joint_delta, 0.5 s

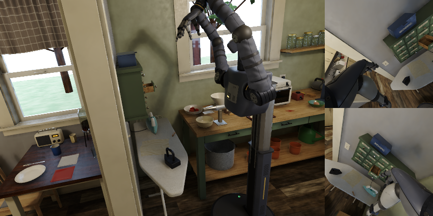R joints 19 135 29 72 130 -105 6, 296 -421 1703, 0 0 -100, 100 0 0, 70, tips 15 -11 123, 15 104 124, 6 43 74, -10 40 68, -21 38 62. L joints 163 -6 -99 39 123 -109 48, 370 -50 1746, 0 0 -100, -100 0 0, 96, tips 15 12 123, 21 -106 124, 4 -106 125, -13 -107 122, -28 -104 102. Torso joints 915. Camera 763 1162 1794, -14 -92 -36, -98 19 -10

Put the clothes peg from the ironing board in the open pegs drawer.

R598377424720414568609464t500526501i500475501m500501500r499500499l500501498 L500501500500500500500500
